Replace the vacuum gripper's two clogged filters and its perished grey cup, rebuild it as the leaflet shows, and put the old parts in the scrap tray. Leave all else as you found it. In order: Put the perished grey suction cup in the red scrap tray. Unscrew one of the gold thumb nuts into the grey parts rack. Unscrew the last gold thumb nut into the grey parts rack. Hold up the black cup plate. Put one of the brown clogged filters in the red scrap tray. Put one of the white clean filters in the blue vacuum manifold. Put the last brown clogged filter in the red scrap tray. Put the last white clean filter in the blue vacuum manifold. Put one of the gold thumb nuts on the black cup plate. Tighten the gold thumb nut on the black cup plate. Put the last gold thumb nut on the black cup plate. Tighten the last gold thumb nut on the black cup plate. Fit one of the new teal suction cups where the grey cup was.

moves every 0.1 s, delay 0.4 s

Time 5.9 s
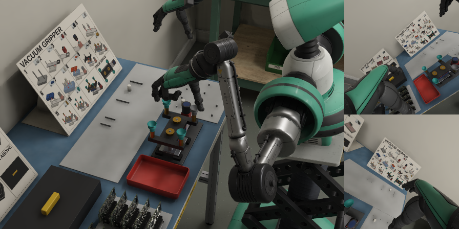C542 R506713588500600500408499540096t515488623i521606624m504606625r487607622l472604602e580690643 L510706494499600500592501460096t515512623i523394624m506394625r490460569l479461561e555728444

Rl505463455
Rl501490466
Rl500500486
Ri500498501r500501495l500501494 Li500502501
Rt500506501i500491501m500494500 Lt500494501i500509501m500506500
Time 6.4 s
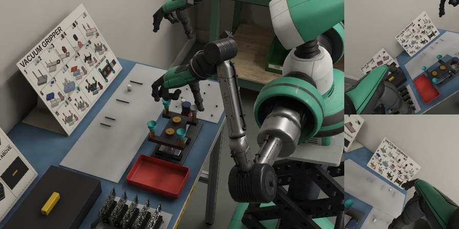C542 R506713588500600500408499540096t515488623i523605624m506606625r490540580l478541585e580690643 L510706494499600500592501460096t515512623i523394624m506394625r490460566l478461560e555728444

R500499500t500511501i500486501m500488500 L500499500t500489501i500514501m500512500
Rt500512501i501488500m500488500r500500499 Lt500488501i501512500m500512500
Rt500513500i501490500m500488500 Lt500487500i501510500m500512500
Rt500512500i500489500m500488500 Lt500488500i500511500m500512500
Rt500513500i500489500m500488500 Lt500487500i500511500m500512500
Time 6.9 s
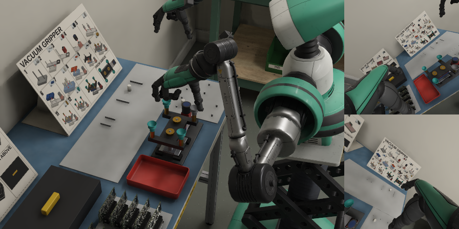C542 R506713588500600500408499540094t515492624i523598626m506603625r490541567l479539560e580690643 L510705494499600500592501460094t515508624i523402626m506398625r490460566l478461560e555728444

Rt500512500i500489500m500488500 Lt500488500i500511500m500512500
Rt500506500i500497500m500497500 Lt500489500m500512500
Rt502524496i499489498m500489497r500500498l500501498 Lt500491500i500506500m500505500
Rt500501500i500498500m500496500r500499500l501500500 Lt500498500i500504500m501505500
Rt500508499i500494499m500494499r500500499l501500500 Lt500498500
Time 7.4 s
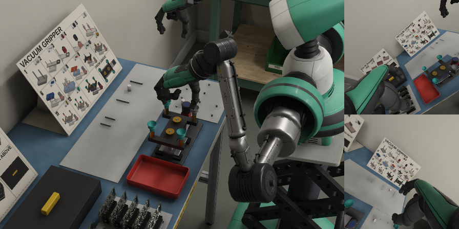C542 R506713588500600500408499540054t515512624i524580626m506582625r490540566l479539560e580690643 L510705494499600500592501460054t515488624i524420626m506418625r490460566l478461560e555728444

Rt499492501i500503500m500502501r500500501l500500501 Lt501489497i499507498m500507498r500500499l501500499
Lt500498500i500501500m500501500r499500500l501500500
Ri500503501m500502501 Li500499500r499500500
Lr500500501
Lm500499500
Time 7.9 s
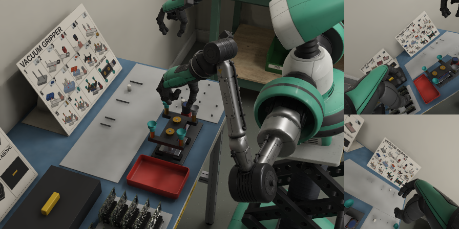C542 R506713588500600500408499540032t515525624i524571625m506573624r490540565l479539559e580690643 L510705494499600500592501460036t515479624i524429626m507428625r490460566l478461560e555728444

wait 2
Lr500500499 B500501500
B499505501
B498513502
B497523502
B496531503
B494538504
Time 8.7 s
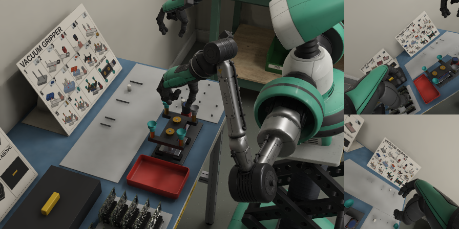C542 R506713588500600500408499540040t515520624i523574626m506575625r490540566l478539560e580690643 L510705494499600500592501460034t515477624i524429625m507429625r490460567l479461560e555728444

B493543505
L501500499 B493546505
B493548505
R500500500 B493549505
B493547505
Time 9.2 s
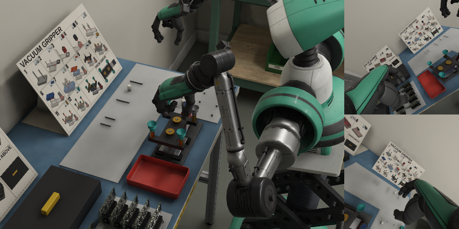C542 R502713574500600500408500539040t515520624i523574626m506575625r490540566l478539560e576690630 L507705480499600500592501461034t515477624i524429625m507429625r490460566l479461560e552728430

B494543505
B495538504
B496531503
B496522503
B498513502
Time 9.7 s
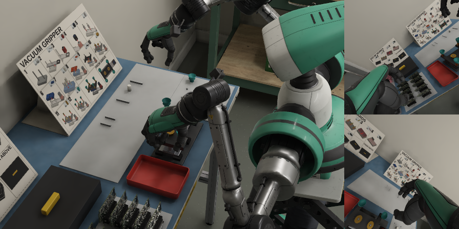C542 R495713546500600501407499537040t515520624i523574626m506575625r490540566l478539560e568690604 L502706452499600500593501463034t515477624i524429625m507429625r490460566l479461560e548728403

hold
hold
hold
hold
hold
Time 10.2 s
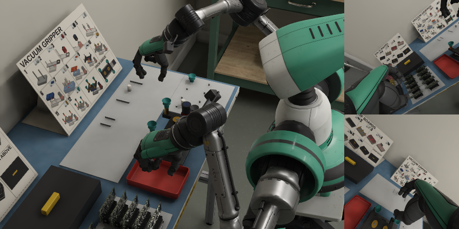C542 R491713530500600501407499536040t515520624i523574626m506575625r490540566l478539560e563690589 L499706436500600501593501464034t515477624i524429625m507429625r490460566l479461560e546728388

hold
hold
hold
hold
R501501498498500500500
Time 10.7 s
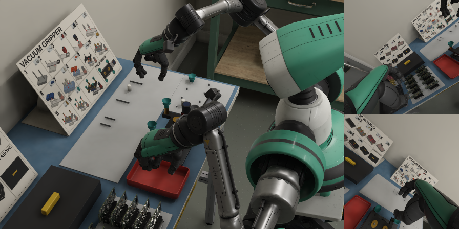C542 R491713531500600500407499536040t515520624i523574626m506575625r490540566l478539560e563690589 L500705436499600500593501464034t515477624i524429625m507429625r490460566l479461560e546728388

R501503493495499499500
R502505488491498498500e499503503
R503507484486498497500e500505506
R506508478481498495500e500507508
R508508472476499494500e499511510
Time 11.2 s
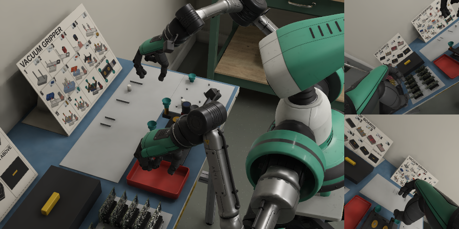C542 R491713530500600499407500536040t515520624i523574626m506575625r490540566l478539560e563690589 L500705436499600500593501464034t515477624i524429625m507429625r490460566l479461560e546728388

R511504468471499492500e499512512
R514500465467500489500e500514514
R517493463463502487500e501515515
R518485464459504483500e501518516
R518474467455506479500e501521517
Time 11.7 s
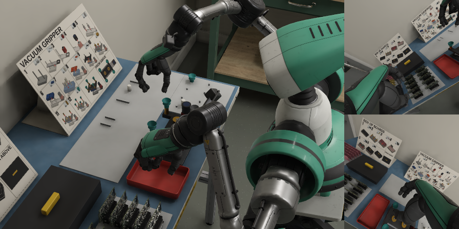C542 R494717519507595471406517530040t515519624i523574626m506575625r490540566l478539560e563694592 L500705436499600500593501464034t515477624i524429625m507429625r490460566l479461560e546728388

R516464474452508475500e502523518
R512455483450509470500e504525519
R505448495449511466500e504526518
R495445510449512461500e506526518
R485448525448512456500e508527518
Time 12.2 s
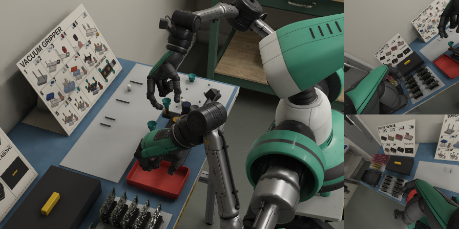C542 R504709497525548416418557508040t515519624i523574626m506575625r490540566l478539560e563702600 L500705436499600500593501464034t515477624i524429625m507429625r490460566l479461560e546728388

R475456539448512453500e510527518
R468467549449511450500e512525517
R466479552450510448500e512522515
R469489549452509447500
R473503543454507446500
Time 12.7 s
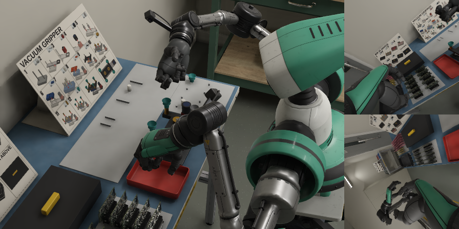C542 R503679497502449414466581452040t515519624i523574626m506575625r490540566l478539560e565715609 L500705436499600500593501464034t515477624i524429625m507429625r490460566l479461560e546728388

R478516538456506446500
R484532534458506446500
R492544529460507447500e511504508
R501552523464509449500e509507507
R511557517468510451500e510502506
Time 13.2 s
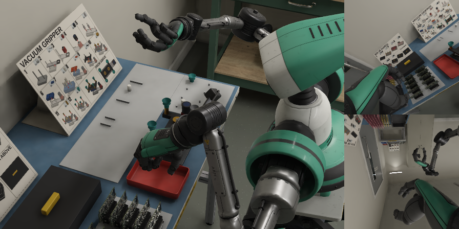C542 R484668525424438480508521403040t515519624i523574626m506575625r490540566l478539560e572722616 L499705436499600500593501464034t515477624i524429625m507429625r490460566l479461560e546728388

R520559512471511453500e511499506
R529557509475512455500
R535554506479512457500
R538548505483512460500
R540542504487512464500
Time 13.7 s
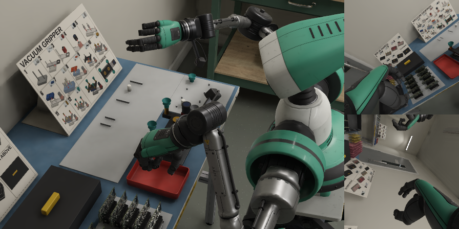C542 R480696541405528509479454414040t515519624i523574626m506575625r490540566l478539560e578724621 L499705436499600500593501464034t515477624i524429625m507429625r490460566l479461560e546728388

R541536503491511468500
R539529503494510472500
R535523504496509476500
R530518503497508480500
R524513503499506484500
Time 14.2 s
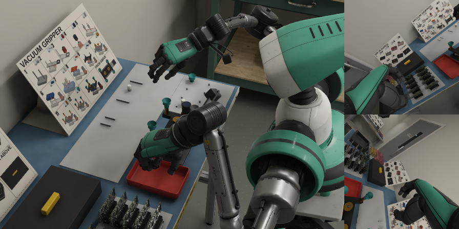C542 R500727544454589503427464442040t515519624i523574626m506575625r490540566l478539560e583725624 L499705436499600500593501464034t515477624i524429625m507429625r490460566l479461560e546728388

R517508502500504489500
R510504501500503493500
R505502501
R501500500
hold
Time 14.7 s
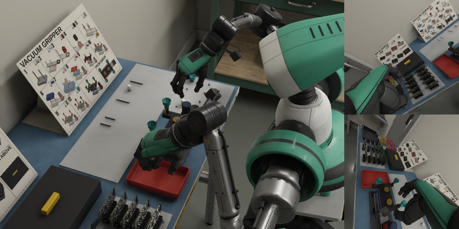C542 R520740546494600500410494457040t515519624i523574626m506575625r490540566l478539560e586725625 L500705436499600500593501464034t515477624i524429625m507429625r490460566l479461560e546728388

hold
R500505500
R501512500
R502520500
R503526500
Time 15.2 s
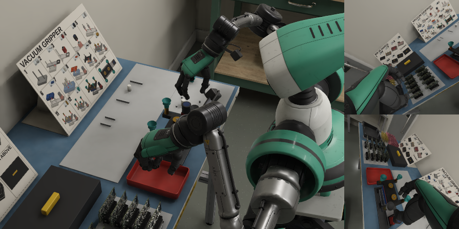C542 R523741547500600500409500459040t515519624i523574626m506575625r490540566l478539560e586724625 L500705436499600500593501464034t515477624i524429625m507429625r490460566l479461560e546728388

R502527500
R502524500
R501517500
R501510500
R500504500
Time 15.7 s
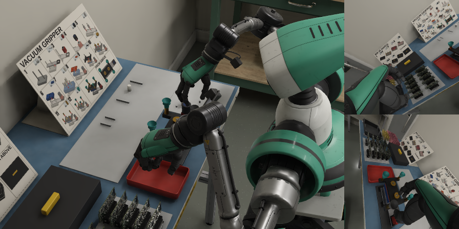C542 R524749547500600500409500459040t515519624i523574626m506575625r490540566l478539560e588728626 L500705436499600500593501464034t515477624i524429625m507429625r490460566l479461560e546728388

R500501500
hold
Rt500503500i500496500m500497500
Rt500505500i500494500m500495500
Ri500494500m500495500
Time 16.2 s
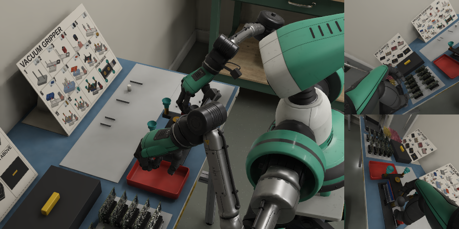C542 R524757547500600500409500459040t515519624i523574626m506575625r490540566l478539560e590732627 L500705436499600500593501464034t515477624i524429625m507429625r490460566l479461560e546728388

Rt500504500i500494500m500495500
Rt500503500i500494500m500495500
Rt500503501i500494500m500495500
Rt500503500i500499499m500495500
Rt500504500i500500499m500495500
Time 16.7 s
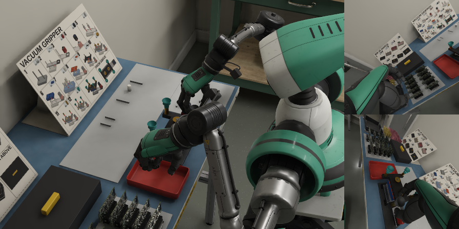C542 R524757547500600500409500459030t515524624i523568626m506570625r490540566l478539560e590732627 L500705436499600500593501464034t515477624i524429625m507429625r490460566l479461560e546728388

Rt500505499i499495499m500498499
Rt501512497i499490498m500495497r500500498l500500498
Rt501515495i499488497m500493496r500500497l501500497
R501498500m500493497r500500497
R501495500t501514496i498490497r500500497l501501497
R501489500t501515496r500500497
R501483500t502517495i498488497m500492497r500500497l500500498
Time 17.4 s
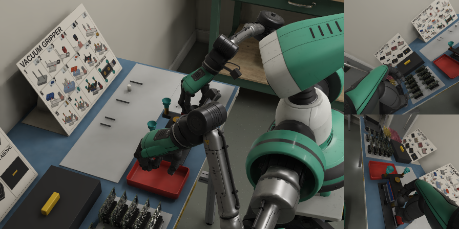C542 R524757547500600500409500459021t515528624i524564626m506564625r490540565l478539559e590732627 L499705436499600500593501464034t515477624i524429625m507429625r490460566l479461560e546728388

R501478500t502519494i498487496m500491496r500500497l500500498
R501478500t502517495i498489497m500492497l500500498
R499483500t502514496i498492497m499494498r500501497l500501498e497490499
R499488500l500501498
R500493500
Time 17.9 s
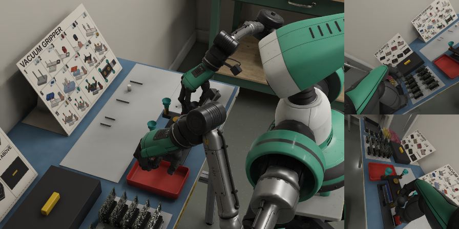C542 R524753547500600500409500459020t515528624i524563626m506563625r490540560l479540555e589730627 L499705436499600500593501464034t515477624i524429625m507429625r490460566l479461560e546728388

Rt502515496m500495498r499501499l500501499
hold
hold
R496500492r500502499
R492500481
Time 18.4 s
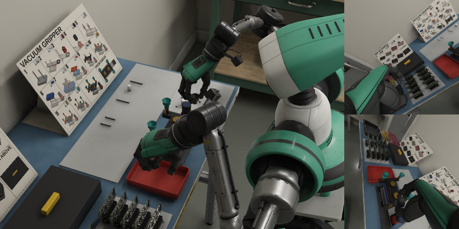C542 R524746547500600500409500459020t515528624i524563625m506563625r491541557l478541552e588726626 L499705436499600500593501464034t515477624i524429625m507429625r490460566l479461560e546728388

R487499468
R482499457
R480498452t501516495i499491497
R480499451t502518495i498490497m500494498e459488464
R481501451t502520494i498489497m500493497e464488463
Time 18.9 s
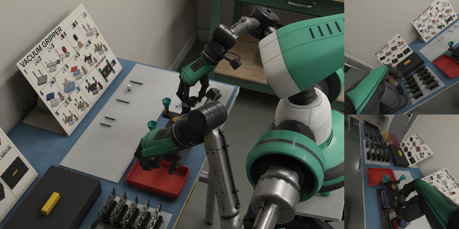C542 R522746541500600500409500459020t515528624i524563625m506563625r490543556l478542551e583726624 L500705437499600500593501464034t515477624i524429625m507429625r490460566l479461560e546728388

R481504453t502521494i498488497m500492497e469492464
R483513457e474499467
R484523462i498488496e478505469
R487533469e483511475
R490539476e488516483
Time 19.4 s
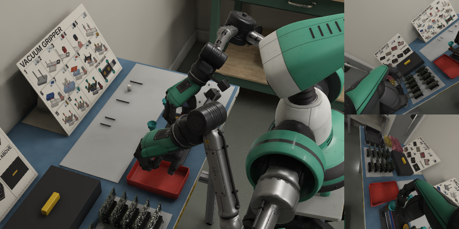C542 R512746515501600501409501459020t515528624i524563626m506563624r490543556l478542551e561720606 L500705436499600500593501464034t515477624i524429625m507429625r490460566l479461560e546728388

R494542484e493518491
R496543491
R498541496
R500539499
R501534500t503518494i498490497m500494498
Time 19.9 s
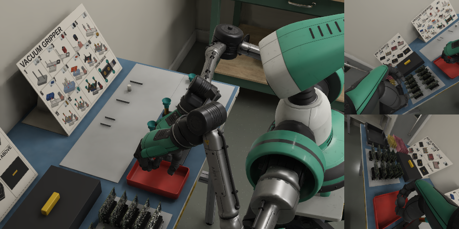C542 R505762497500600500409501459020t515528624i524562626m506563624r490543556l478542551e550723591 L499706436499600500593501464034t515477624i524429625m507429625r490460566l479461560e546728388

R501530500t503515496i499492498m500496499
R501521501e501507501
R500512501t501511497i499493498m500496499
Rt500504499i499497499m500498499
R500501500t499500500i499500500m500500499
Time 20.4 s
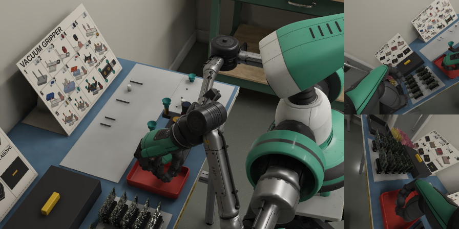C542 R504782496500600500409500459020t515528624i524562626m506563625r490543556l478542551e549734589 L499705436499600500593501464034t515477624i524429625m507429625r490460566l479461560e546728388

Rt500499500i500501500m500501500
Rt500499500i500502500m500502500
Rt500498500i500502500m500503500
Rt500495500i500507500m500506500r500499501l500499501
Rt500494500i500508500m500507501r500499502l500500503
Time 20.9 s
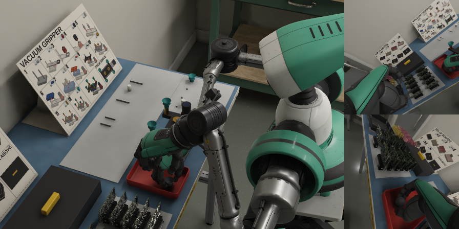C542 R504787496500600500409500459023t515526624i524564626m507564625r490543556l478542551e549736589 L500705436499600500593501464034t515477624i524429625m507429625r490460566l479461560e546728388

Rt500497500r500498506l501498505
Rt500499500i500503499m500503500r500499504l500499503
Rr500497504l501498504
Rr500498503
Rr500499503l501499503
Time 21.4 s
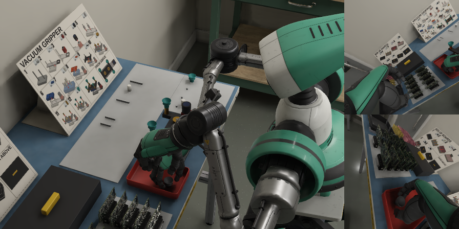C542 R504787496500600500409500459036t515521624i524572626m507571625r490542558l478541553e549736589 L500705436499600500593501464034t515477624i524429625m507429625r490460566l479461560e546728388

hold
Rr500500502
Rr500501501
Rr500501501
R500498500
R500489500r500500501
R500478500
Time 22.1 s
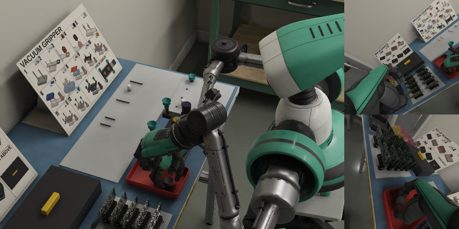C542 R504787496500600500409500459038t515520624i524573625m507573625r490539565l479539559e549736589 L500705436499600500593501464034t515477624i524429625m507429625r490460566l479461560e546728388

R500462501
R501450502500499500500
R502445506501498500500e502473502
R502447512502497500500t500502500i500498500m500498500e505473506
R503454522502496501500t500505499r500500499e510479514
R505463532503494501500t500501500i500499500r500501500
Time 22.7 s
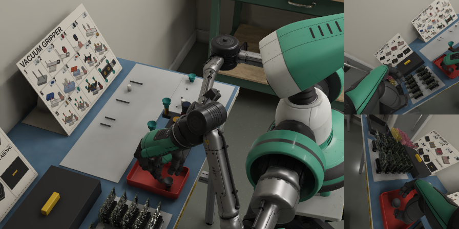C542 R504778496500600500409500459038t515520624i524573625m507573625r490540566l479539559e549732590 L499705436499600500593501464034t515477624i524429625m507429625r490460566l479461560e546728388

R507476542504492501500
R507487549504490502500
R508495553504489503500
R509499554505489503500r500499500e536509538
R508503552505490503500e537508533
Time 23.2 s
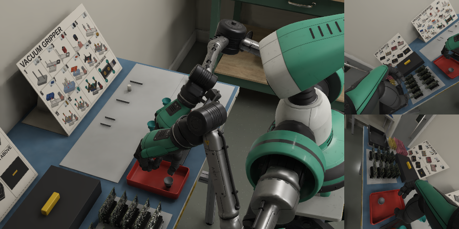C542 R505752505498600503412500453033t515524624i524572625m507571625r490540566l479539559e554721596 L499706436499600500593501464034t515477624i524429625m507429625r490460566l479461560e546728388

R507506546504491502500e535510527
R505507533503493501500
R504507520502496501500
R502505509
R500501503
